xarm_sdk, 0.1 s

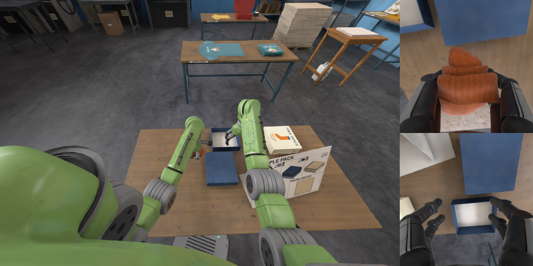R 585 -52 195, 0 0 -100, -26 97 0, 90, tips 18 -53 147, 18 53 147, -18 53 147, -18 -53 147. L 473 162 130, 0 0 -100, -99 -16 0, 24, tips 18 24 146, 18 -16 147, -18 -19 147, -18 18 147. Base. Camera 104 23 838, 58 18 -79, 30 -96 0
right.set_servo_cartesian([584.6, -51.9, 194.7, -179.8, 0.1, -165.1])
right.set_gripper_position(604)
right.move_thumb(18.4, -53.1, 146.7)
right.move_index(18.4, 52.6, 146.6)
right.move_middle(-18.4, 53.1, 147.0)
right.move_ring(-18.4, -53.0, 146.8)
left.set_servo_cartesian([472.5, 162.1, 130.3, -179.9, -0.1, -80.5])
left.set_gripper_position(161)
left.move_thumb(18.4, 24.2, 146.5)
left.move_index(18.4, -15.6, 146.5)
left.move_middle(-18.4, -18.8, 146.8)
left.move_ring(-18.4, 17.5, 147.2)
base.move(0.0, 0.0, 0.0)

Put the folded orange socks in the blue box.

right.set_servo_cartesian([585.1, -52.1, 194.4, -179.8, 0.0, -165.1])
right.set_gripper_position(608)
right.move_thumb(18.4, -53.2, 146.7)
right.move_index(18.4, 53.0, 146.5)
right.move_middle(-18.4, 53.4, 146.9)
right.move_ring(-18.4, -53.4, 146.8)
left.set_servo_cartesian([472.9, 161.9, 130.1, -179.9, 0.0, -80.5])
left.set_gripper_position(147)
left.move_thumb(18.4, 23.5, 146.3)
left.move_index(18.4, -14.3, 145.9)
left.move_middle(-18.4, -16.1, 146.0)
left.move_ring(-18.4, 15.2, 146.8)
base.move(6.4, -2.9, 0.0)
